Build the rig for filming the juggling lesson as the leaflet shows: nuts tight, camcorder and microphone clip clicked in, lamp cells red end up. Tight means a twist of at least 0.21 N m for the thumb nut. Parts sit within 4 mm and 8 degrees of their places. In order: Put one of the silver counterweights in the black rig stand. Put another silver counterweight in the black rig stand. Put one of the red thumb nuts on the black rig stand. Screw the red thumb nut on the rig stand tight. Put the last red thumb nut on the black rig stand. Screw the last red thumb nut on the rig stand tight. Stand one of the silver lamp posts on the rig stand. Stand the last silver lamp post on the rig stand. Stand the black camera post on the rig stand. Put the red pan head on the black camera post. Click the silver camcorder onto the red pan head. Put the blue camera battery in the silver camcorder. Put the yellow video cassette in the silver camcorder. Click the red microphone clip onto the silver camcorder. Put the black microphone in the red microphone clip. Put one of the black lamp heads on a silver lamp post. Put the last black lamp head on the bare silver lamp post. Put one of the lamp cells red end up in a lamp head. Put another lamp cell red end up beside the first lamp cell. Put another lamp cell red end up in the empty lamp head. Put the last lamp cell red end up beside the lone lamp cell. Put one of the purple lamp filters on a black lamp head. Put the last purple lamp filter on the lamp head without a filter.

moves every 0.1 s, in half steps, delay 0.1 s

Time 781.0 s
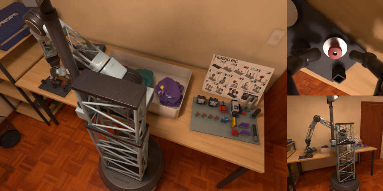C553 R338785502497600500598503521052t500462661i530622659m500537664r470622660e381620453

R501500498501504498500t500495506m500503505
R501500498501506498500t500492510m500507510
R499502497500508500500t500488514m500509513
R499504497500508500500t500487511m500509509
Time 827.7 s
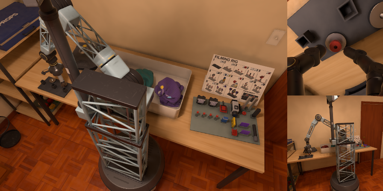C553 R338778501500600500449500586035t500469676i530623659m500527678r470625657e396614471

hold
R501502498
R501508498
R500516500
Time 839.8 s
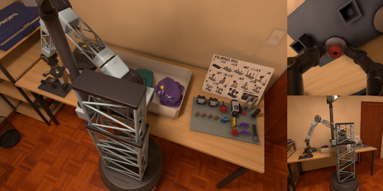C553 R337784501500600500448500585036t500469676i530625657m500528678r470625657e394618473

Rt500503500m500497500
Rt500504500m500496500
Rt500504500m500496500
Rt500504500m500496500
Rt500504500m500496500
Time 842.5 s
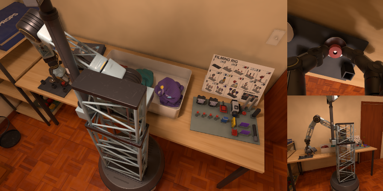C553 R337784501500600501599500483023t500476675i530601674m500522678r470599675e376622443

R500498500500518500500
hold
hold
Rt500504499i500499500m500492498
R500500500t500501499m500497499
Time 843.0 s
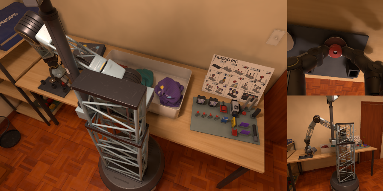C553 R337784501500600501596500470023t500476675i530601674m500522678r470599675e374623441

Rt500499500i500501500m500501500
hold
Rt500499500m500501500
Rt500499500i500499500m500501500
Rt500497500m500503500
Rt500496500m500504500
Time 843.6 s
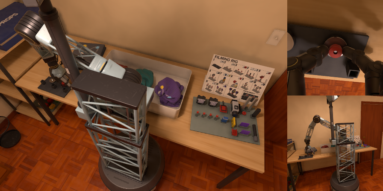C553 R337784501500600501596500471026t500475675i530601674m500524678r470599675e374623441

Rt500497500m500504500
Rm500504500
R500500500500498500500m500502500
R500500500500482500500i500511493r500511493
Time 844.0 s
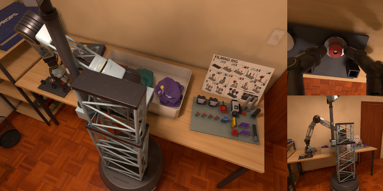C553 R337784501500600501596500471034t500471676i530601674m500528678r470599675e374623441

R500500500500462500500t500499500i500516490m500499500r500514491
R503500499500436500500i500516489r500515490
R503500499500416500500i500512490r500515489
R501500498500404500500i500508493r500511491
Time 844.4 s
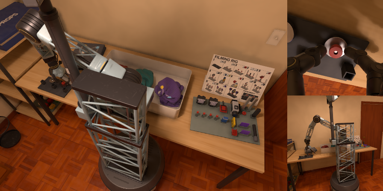C553 R337784501500600501600500496035t500471676i530616665m500528678r470612667e376622444

R500498500500404500500i500506495r500507494
R500498500500404500500r500504497
R500498500498404499500
R502500501498404499500
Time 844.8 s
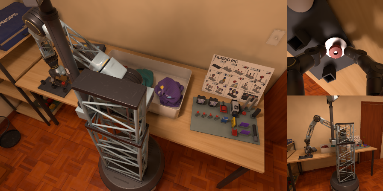C553 R337784501500600502580499561035t500470676i530624657m500528678r470624658e382619453

R502500501498404499500
R502498501499404502500
R500498500499406502500
R502498501498406499500
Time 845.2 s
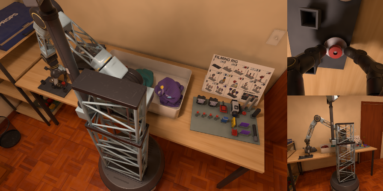C553 R337784501499600501522499598035t500470676i530624657m500528678r470625657e387618463

R501500498498408499500
R500500500500424500500
R500500500500446500500
R500498500500472500500
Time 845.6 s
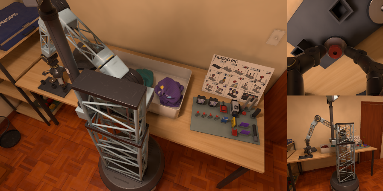C553 R337784501499600500459500591035t500470676i530624657m500528678r470625657e392618471

hold
hold
hold
Rt500501500m500498500
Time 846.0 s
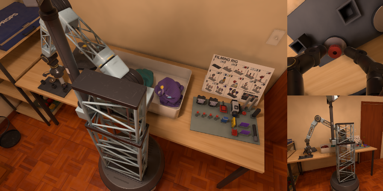C553 R337784501499600500448500586035t500470676i530624657m500528678r470625657e393618472

Rt500504500m500495500
Rm500495500
Rt500504500m500499500
Rt500504500m500501500
Rt500501500m500497499
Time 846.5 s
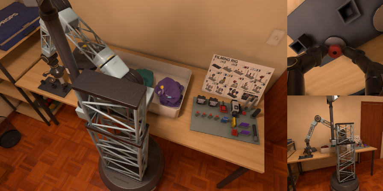C553 R337784501499600500449500586028t500474676i530624657m500525678r470625657e394618472

Rt500503499i500495504m500492498r500497503
Rt500505498i500493506m500489497r500493506
Ri500492506r500493506
Rt500506498i500492506m500491497r500492506
R501500498500502500500i500492506r500492506
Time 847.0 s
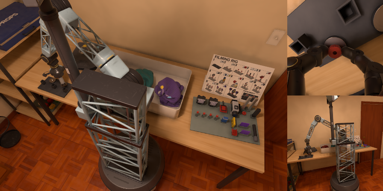C553 R337784501499600500449500586023t500475675i530617664m500522677r470618663e393618472

R501500498500518500500i500492505r500492506
R501500498500538500500i500492505r500492505
R500500500500564500500i500492505r500493505
R500500500500584500500i500492505r500494503
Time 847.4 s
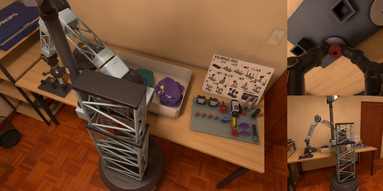C553 R337784501499600500465500594023t500475675i530607670m500522677r470608670e392618471

R501500498500596500500i500492505r500496502
R501500498500596500500
R501500498502596501500r500496502
R501500498502596501500
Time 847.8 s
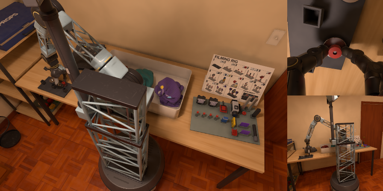C553 R337784501499600500531500595023t500475675i530598675m500522677r470603673e387618463

R501500498502596501500r500495502
R501500498500596500500
R501500498500596500500i500500499r500497501
R501500498500596500500r500497501
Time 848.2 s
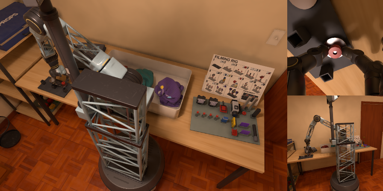C553 R337784501499600501585500553023t500475675i530598676m500522677r470597675e382619454

R501500498500596500500i500499500
R499500497500592500500i500497501
R499500497501576498500
R500500500501554498500
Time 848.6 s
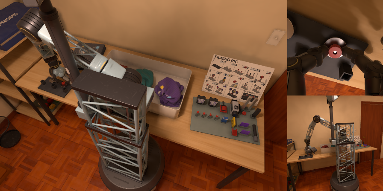C553 R337784501500600501599500488023t500475675i530596676m500522677r470595676e376622444

R500500500502528501500
hold
R500500500500500500500
hold
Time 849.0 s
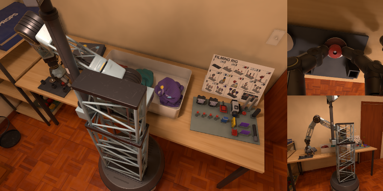C553 R337784501500600501596500470023t500475675i530595676m500522677r470595676e374623440

hold
Rt500504499m500493498
Rt500501500m500498500
R501498498t500499500m500501500
hold
Rt500499500m500501500
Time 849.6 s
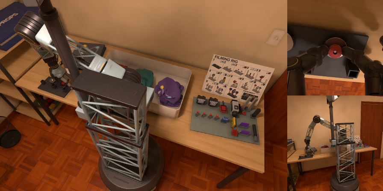C553 R337784501501600501596500471025t500475675i530595676m500523678r470595676e374623440

R502500501t500499500
Rt500497500m500503500
Rm500502500
Rm500502500
hold
R500500500500498500500
R500500500500482500500
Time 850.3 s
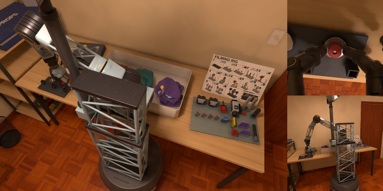C553 R337784501501600501596500471031t500471676i530595676m500526677r470595676e374623441

R500498500500462500500
R502498501500436500500
R502500501500416500500i500514493m500501500r500513493
R500500500500404500500t500499500i500520489m500502500r500520489
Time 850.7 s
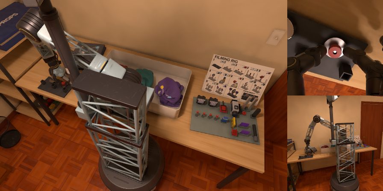C553 R337784501501600501600499504031t500471676i530595676m500526677r470595676e376622444

R500500500500404500500i500520488r500520488
R501498498500404500500i500516489r500516489
R501500498498404499500i500511492r500511492
R501498498498404499500i500507494
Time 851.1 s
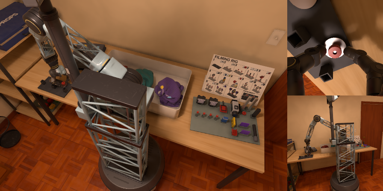C553 R337784501500600502574499567034t500470676i530620661m500527677r470620661e381619453

R500498500497404501500r500503497
R502498501497404501500i500503497
R502500501500404500500r500503497
R500500500500404500500r500504496
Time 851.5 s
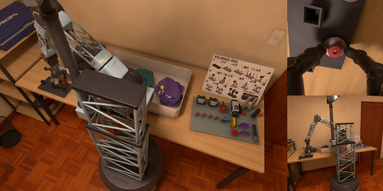C553 R337784501499600500514500599034t500470676i530622659m500528677r470621660e387618463

R498498499498408499500
R501498503498426499500r500505496
R499498502499448502500r500503497
R500498500499472502500
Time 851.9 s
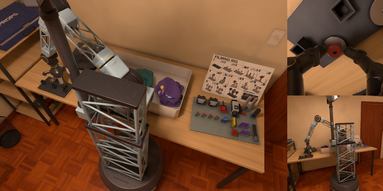C553 R337784502500600500456500590034t500470676i530622659m500528677r470624658e392618471

hold
hold
hold
Rt500501500i500503497
Rt500504500m500496500
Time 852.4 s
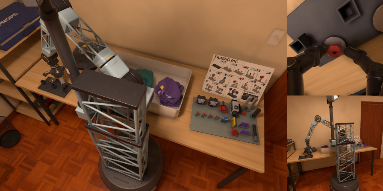C553 R337784502499600500449500586034t500470676i530622659m500528677r470624657e394618473

hold
Rt500504500i500503497
Rt500504500m500496500
Rt500499500
R500500500m500496501
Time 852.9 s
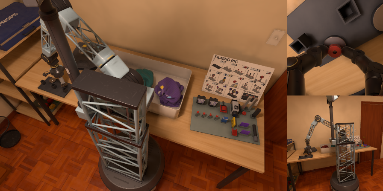C553 R337784502499600500449500586026t500473676i530621660m500523678r470624657e394618473

Rt500502499m500498499
Rt500506499i500501499m500494498r500496504
Rt500508498i500496503m500491497r500493506
R501500498500502500500i500493506r500493506
R500500500500518500500t500507498i500493505m500491497r500492506
R500500500500538500500i500495503r500492506
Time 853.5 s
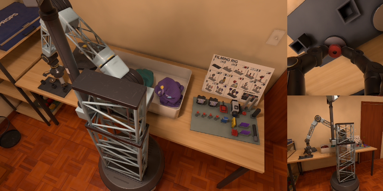C553 R337784501499600500449500586023t500475676i530615665m500521678r470619662e394618473

R500498500500564500500i500496503r500492506
R501498498500584500500i500493504r500492505
R501500498500594500500r500492505
R498500499500596500500i500497502r500493504
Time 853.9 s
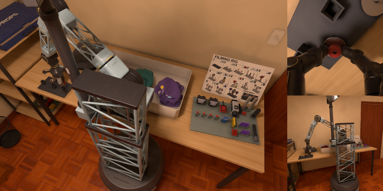C553 R337784502499600500488500599023t500475676i530608670m500521677r470609669e391617467

R500500500501596498500i500495502r500493504
R500500500503596499500
R500500500502596501500i500497502r500496502
R500498500502596501500i500495502r500497501
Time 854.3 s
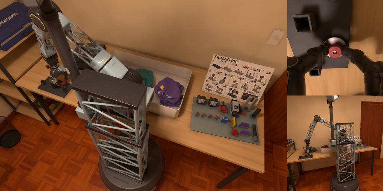C553 R337784501500600501555500584023t500475675i530600674m500521677r470601674e384618458

R500500500500596500500
R500500500500596500500i500498501r500497501
R501500503500596500500i500498501r500497501
R501500503501594498500
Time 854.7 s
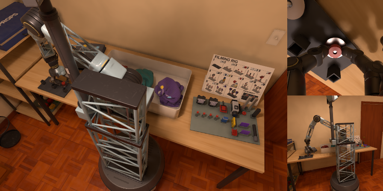C553 R337784501500600501596500529023t500476675i530596676m500522678r470597675e379620449

R499500502503576499500
R500500500502554501500
R500500500500528500500
hold
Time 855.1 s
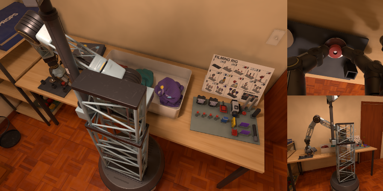C553 R337784501500600501597500475023t500476675i530595676m500522678r470595676e375623441

hold
hold
Rt500503500m500495499
Rt500501500m500499500
Rt500499500m500501500
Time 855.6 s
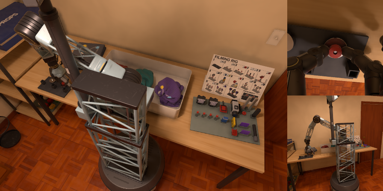C553 R337784501501600501596500471024t500476676i530595677m500523678r470595676e374623441

hold
Rt500499500m500501500
Rt500498500
Rt500496500m500504500
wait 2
Rm500503500
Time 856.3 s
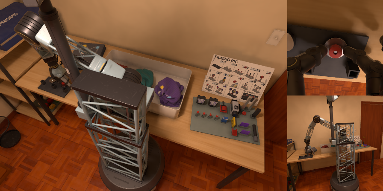C553 R337784501501600501596500471032t500472676i530595677m500527678r470595676e374623441

R502500501500490500500
R502500501500474500500i500502499m500501500r500502499
R500498500500450500500t500499500i500516492m500499500r500515492
R501498498500424500500i500520488r500517491
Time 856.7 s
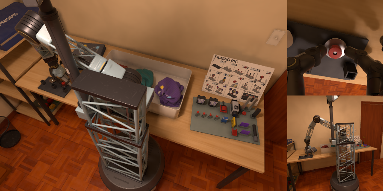C553 R337784502501600501599499483034t500471676i530596676m500529678r470596675e375623442

R501500498500408500500i500520487r500516490
R501500498500404500500r500515489
R500498500499404502500i500510492r500512491
R500498500499404502500i500508493r500509493
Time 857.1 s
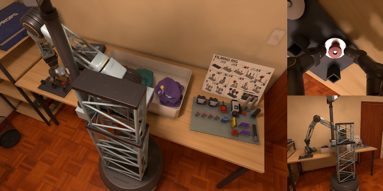C553 R337784501500600502589499546034t500470676i530618663m500528678r470618662e379620449

R502500501498404499500i500505496
R501500498498404499500i500504496
R500498500500404500500
R502498501500406500500i500502498
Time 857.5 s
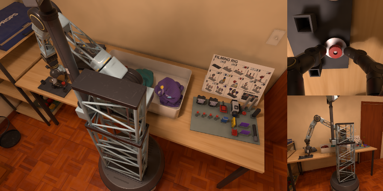C553 R337784501500600501538500592034t500470676i530623658m500528678r470624658e385618459

R502500501498406499500
R502500501498404499500
R502500501499414502500
R501500498499436502500
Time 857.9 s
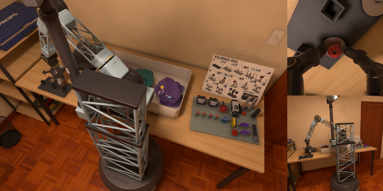C553 R337784502500600500471500596034t500470676i530625657m500528678r470624657e390618468

R502500496500460500500
hold
hold
hold
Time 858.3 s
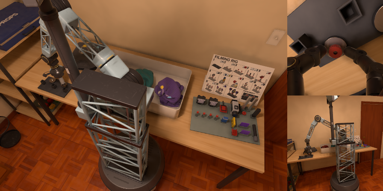C553 R337784501499600500448499586034t500470676i530625657m500528678r470624657e393618472

Rt500503500m500497500
Rt500505500m500496500
Rm500499500
Rt500505500m500501500
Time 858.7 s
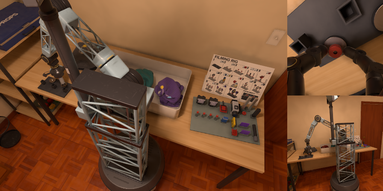C553 R337784501499600500449500586030t500473676i530625657m500527678r470624657e393618472

Rt500505500
Rt500501500m500497500
Rt500503499i500496504m500492498r500497503
Rt500505498i500493506m500488497r500493506
Ri500493506r500493506
Rt500507498i500492506m500488497r500492506
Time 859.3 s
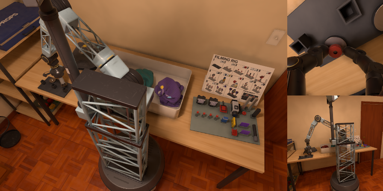C553 R337784501499600500449500586027t500476676i530622660m500527678r470621660e393618472

Ri500492506m500488496r500492506
Ri500492506r500492506
Rt500506498i500492505r500492505
Ri500492505r500493505
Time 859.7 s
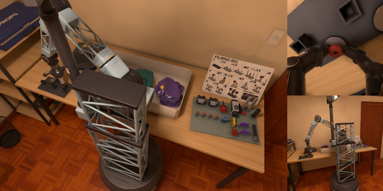C553 R337784501499600500449499586027t500476676i530612667m500527678r470612667e393618472

Ri500492505r500495503
Ri500492504r500496502
R500500500498500499500r500499500
Ri500496502r500498501
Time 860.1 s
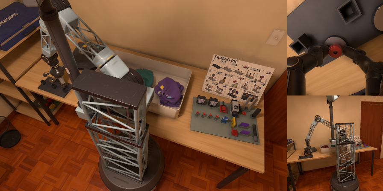C553 R337784501499600500449499586027t500476676i530602673m500526678r470604673e393618472

Ri500495502r500496502
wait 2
Rr500497501
Rr500497501
Rr500497501
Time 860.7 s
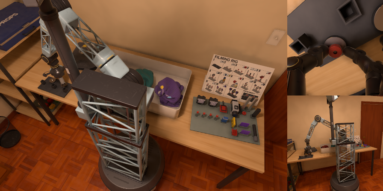C553 R337784501499600500449500586027t500476676i530595676m500526678r470597675e393618472

Rr500497501
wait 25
R500500500500510500500
R500500500500526500500
R500500500500550500500
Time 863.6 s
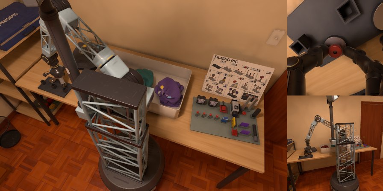C553 R337784501499600500453500588027t500476676i530595676m500526678r470595676e393618472

R498500499500576500500
R498498499500592500500
R498498499500598500500m500489497
R500498500500598500500
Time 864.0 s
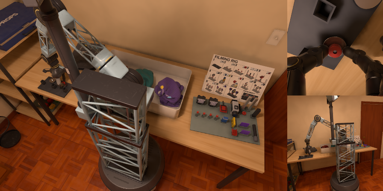C553 R337784501499600500505500600024t500476676i530595676m500523677r470595676e389618466

R500498500500598500500t500507498m500492498
R499498502502596501500
R499498502502596501500
R500498500502596501500
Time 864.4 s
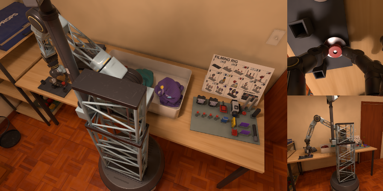C553 R337784501500600501568500573023t500476676i530595676m500522677r470595676e384618457

R500500500500596500500
R500500500500596500500
R502500501500596500500
R502498501503586499500
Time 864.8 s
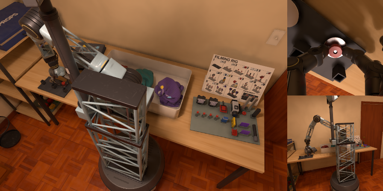C553 R337784501500600501599500513023t500476676i530595676m500523677r470595676e378621448

R502498501503566499500
R500500500500540500500
R502500501500518500500
hold
